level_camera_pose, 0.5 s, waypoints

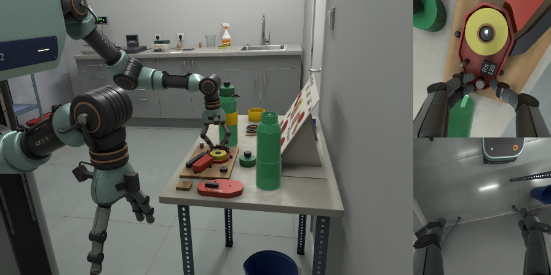R -167 373 499, 0 100 0, 37 0 93, 126, tips 0 -75 146, 12 74 147, -12 74 147. L 15 494 1226, 6 100 1, -100 6 -5, 26, tips 0 22 145, 12 -21 147, -12 -21 146. Base. Camera 536, -2 36 93, 100 5 0
R458593375500600500537500593126t500500500i500500500m500500500 L504624556506600501400506495026t500500500i500500500m500500500 B500500500

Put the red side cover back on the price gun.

L504621556506600501400506495027i500499500
